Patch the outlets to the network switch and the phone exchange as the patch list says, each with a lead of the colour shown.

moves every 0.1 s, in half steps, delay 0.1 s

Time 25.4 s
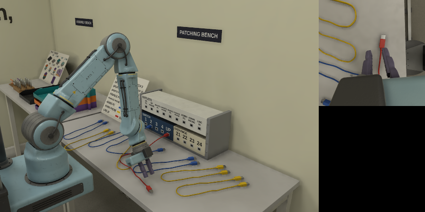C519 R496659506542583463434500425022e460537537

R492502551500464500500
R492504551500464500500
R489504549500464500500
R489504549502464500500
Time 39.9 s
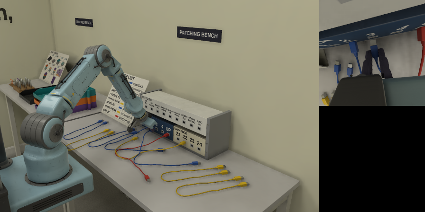C519 R492663619542583537566500425014e437553567

R502500500
hold
hold
hold
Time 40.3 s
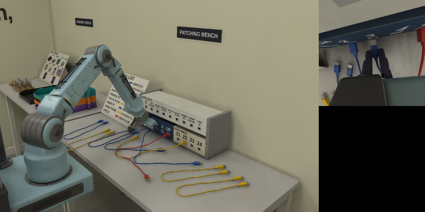C519 R493662619542583537566500425014e437554567

hold
hold
R500502500
R500504502
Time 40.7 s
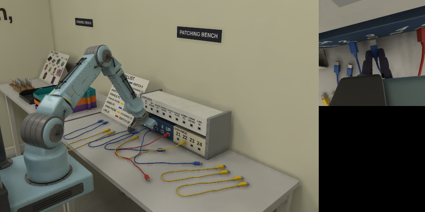C519 R493663619542583537566500425014e437554567

R504502506
R509500509
R513500511
R515500515
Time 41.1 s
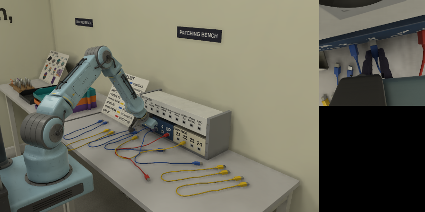C519 R494663620542583537565500424014e438555568

R515502515500498500500
R513502515
hold
hold
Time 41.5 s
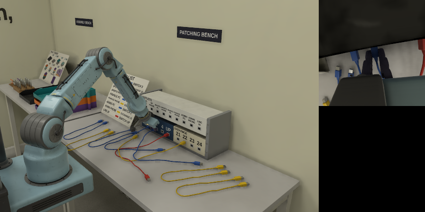C519 R496663621542583536565500424014e439556568

R500502504
R496502498
R494502498
hold
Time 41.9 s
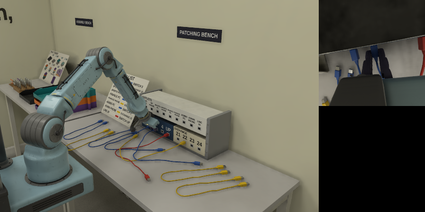C519 R496663621542583537566500425014e439556568

hold
hold
hold
hold
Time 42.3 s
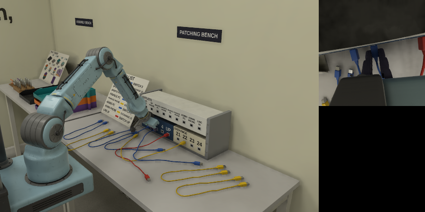C519 R496663621542583537566500425014e438556568

hold
hold
hold
R494502498500500502514
R494502498500500502508
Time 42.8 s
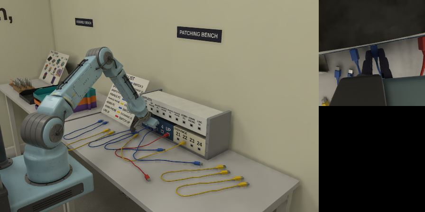C519 R496663621542583537566500425014e439556568

hold
hold
hold
R498498500
R492490501
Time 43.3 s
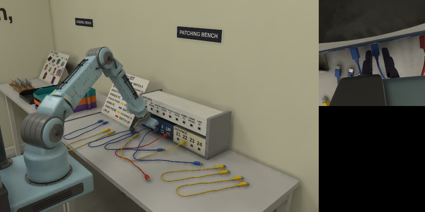C519 R495663621542583537566501425022e439556568

R482472497500502500500
R468460496500506500500
R442472506500514500500
R419494520498522500500
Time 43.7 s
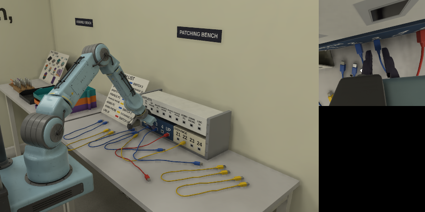C519 R489657621543583536563501422022e428550569

R408512529498526498500
R408522529500528498500
R421530524500524500500
R447528516500518500500
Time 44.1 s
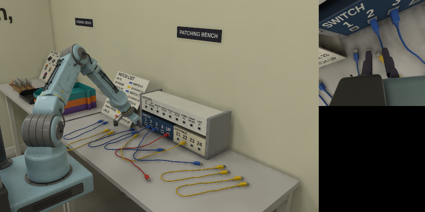C519 R470660626549583527547500412022e399560578

R472518508
hold
hold
R502520502500506500500
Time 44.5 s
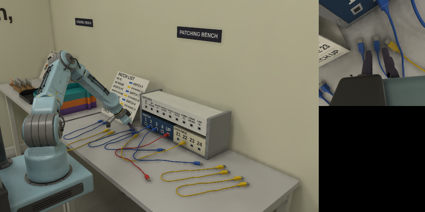C519 R465663628551583524542500409022e394563579

R504538504500512500500
R504540504
R502528502
R502514500
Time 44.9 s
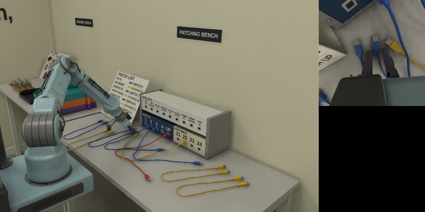C519 R465670628552583521537500407022e393571582

hold
R500500500
R500500500500500500486
hold
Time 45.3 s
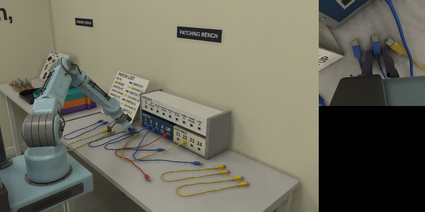C519 R466671629552583521537500407021e393572582

hold
hold
hold
hold
R502476500
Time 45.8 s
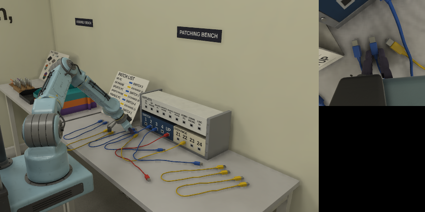C519 R466671628552583521537500407014e393572582

R504454500
R504454502500496500500
R507468508498488500500
R511480511500478500500
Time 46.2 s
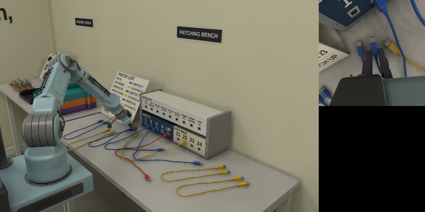C519 R466663629551583522539500408014e394564580

R515490513500472500500
R517496513500470500500
R517498515500470500500
R521502515502476500500
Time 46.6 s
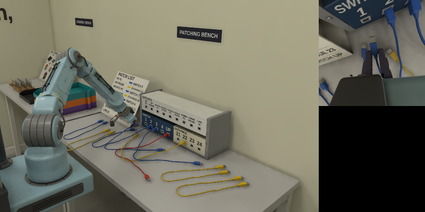C519 R470661632546583532558499418014e408558577

R523506518502484500500
R521508519500492500500
R517508515
R511504509
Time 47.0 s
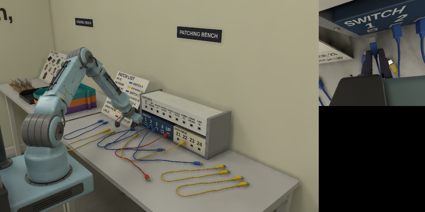C519 R474662635542583537566500425014e416560577

hold
R500500500
hold
hold
hold
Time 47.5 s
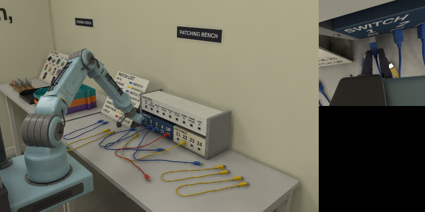C519 R475663636542583537566500425014e417560577

R502502500
R506502504
R511500507
R513500511
R517500515
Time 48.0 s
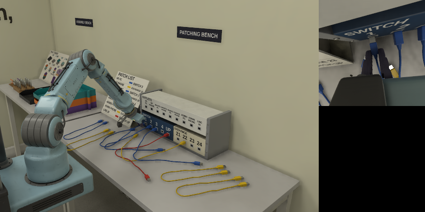C519 R476663637542583536566500425014e418561577

R521500519
R526500522
hold
R517500511
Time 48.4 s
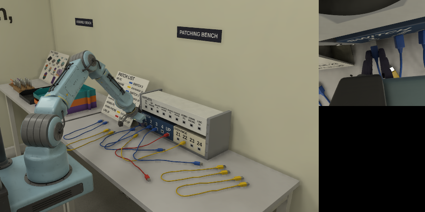C519 R478663638541584535566500424014e419562578

R510500505
R504500502
hold
R504500502
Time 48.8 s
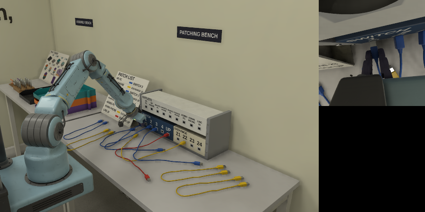C519 R478663638542583536566500425014e418562577

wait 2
R511498507
R517498513
R521498517
R526498520
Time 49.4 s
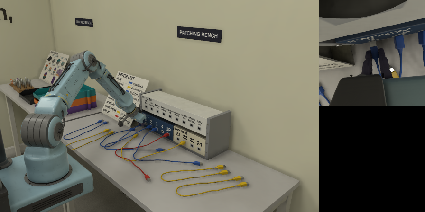C519 R478663638541584535565500424014e419563578

R525498518
R521498513
R512500503
R506500500
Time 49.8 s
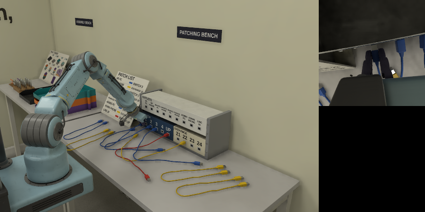C519 R479663640541584536566500425014e420563578

R504500498
hold
hold
hold
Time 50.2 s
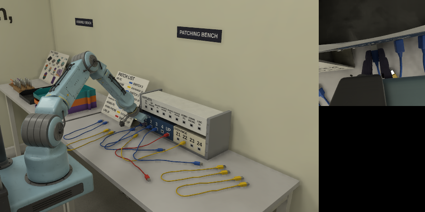C519 R479663639542583537566500425014e419563578

R496500494
R489500489
R491500491
hold
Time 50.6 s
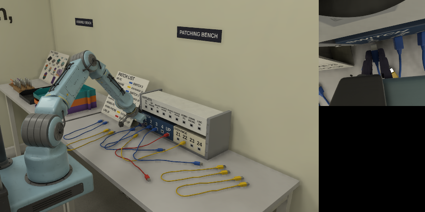C519 R478663638542583537566500425014e419562577

hold
hold
R502502504
R507502508
R511502507
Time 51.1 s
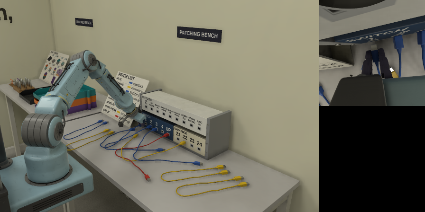C519 R478663638542583537566500425014e419562578

R513500507
R509500507
R507500508
hold
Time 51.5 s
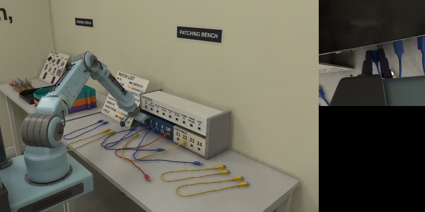C519 R480663640542583537566500425014e420564578

R502502504
hold
hold
R498502502
R498502500500500500515
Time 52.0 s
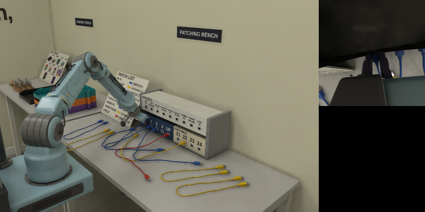C519 R481663640543583537565500424014e420564578

R498502500500500500503
R496500500
R492498495
R487498489
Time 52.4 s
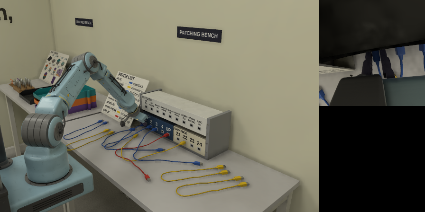C519 R479663640543583536565500424017e419563578

R489500493
hold
hold
R502500500500500502491
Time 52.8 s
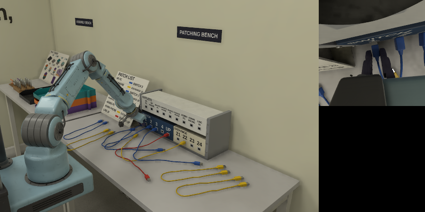C519 R478663639543583537565500424017e418563578

hold
hold
hold
hold
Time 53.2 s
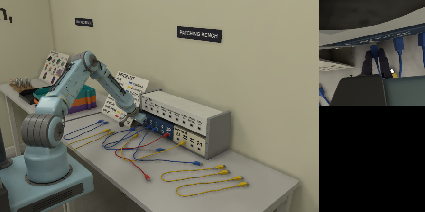C519 R479663639542583536565500424014e419562577

R504498506
R511498511
R515498517
R515500517502498498500
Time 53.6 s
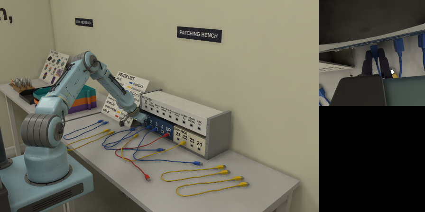C519 R480663640541584536565500424014e420564578

R511500513
R509500513
R503500508
R496500502
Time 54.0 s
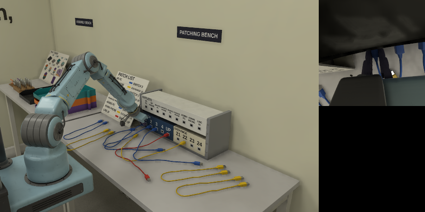C519 R480663640542584535565500424014e420564578

R496500500
hold
hold
R496500500500500500514
R496500500500500500508
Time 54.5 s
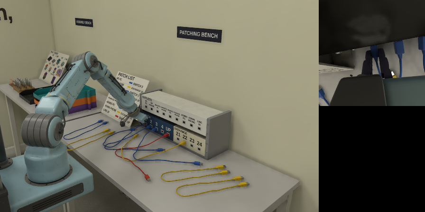C519 R480663640542583537565500424014e420563578

hold
hold
R498498500
R496496502
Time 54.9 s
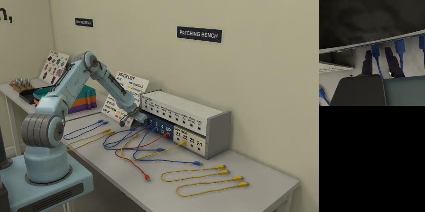C519 R479663640542583537565500424028e419563578

R490486497
R485470487
R482464475500492500500
R483476465500480500500
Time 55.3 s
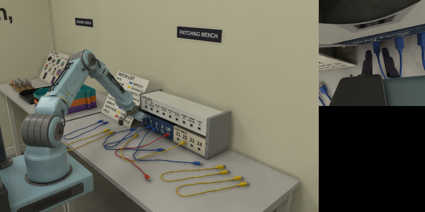C519 R476659638542583537566500425022e418557575

R485494455500474500500
R478508443500472500500
R471516436500470500500
R471518434500470500500
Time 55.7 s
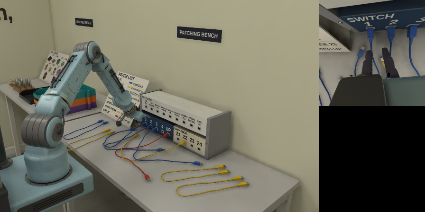C519 R472658627534583544580500439022e430547566

R476520442500472502500
R481520455500474502500
R488516473500482500500
hold
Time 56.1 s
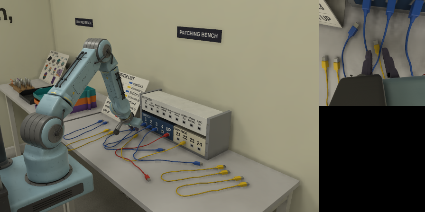C519 R467662615524583550590500457022e441545560

R498504498
hold
hold
R515500487500500500484
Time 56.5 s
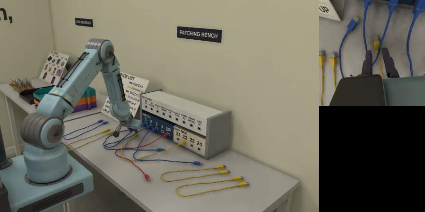C519 R467663615523583551591500458022e441545560

R530500474
R532500472
R527500480
R518510495
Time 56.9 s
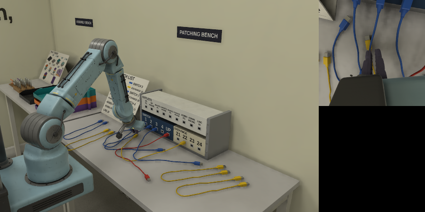C519 R472663610524583551591500458002e447545556

R511520509
R505522516
R503518512500500500525
R493512511
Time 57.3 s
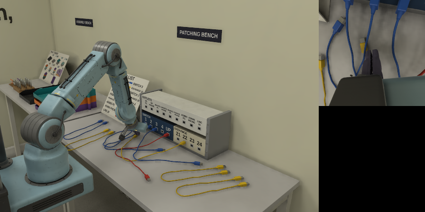C519 R474667611523583551591500458002e449549558

R483504511
R477502512
R475502512
R475500510
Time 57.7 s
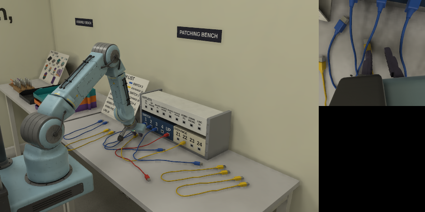C519 R471668614523583551591500458027e445550561

R480498507
R490500505
R496500502
hold
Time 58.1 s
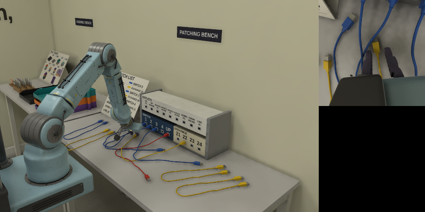C519 R467668615523583551591500458027e443550562

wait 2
R500498500
hold
R500500502
R500508504
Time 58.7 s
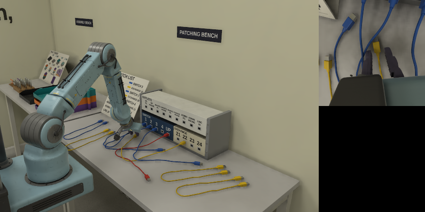C519 R467668615523583551591500458027e442550562

R503514508
R505516508
R504514506500500500492
R506508504
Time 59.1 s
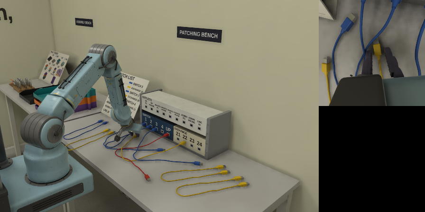C519 R468670617523583551591500458027e443553564

hold
R502500498
R502500498500500500489
hold
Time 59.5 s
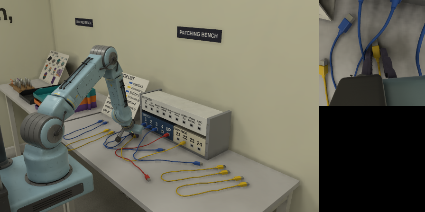C519 R469671617523583551591500458017e444553563

hold
hold
hold
hold
R496498478
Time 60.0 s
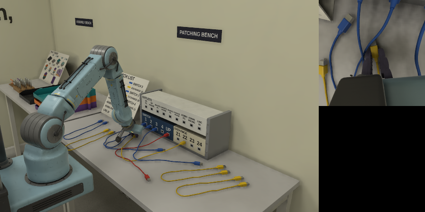C519 R469671617523583551591500458014e444553563

R495494454
R498482450
R501466460500502500500
R507442483500508500500
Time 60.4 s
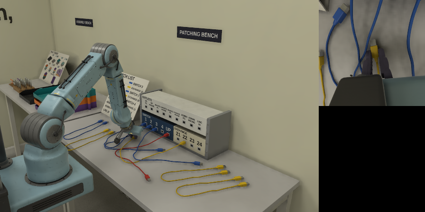C519 R468668608524583551591500458014e445547559

R515424509500514500500
R528420530498522500500
R537426543498530500500
R539430547500534500500
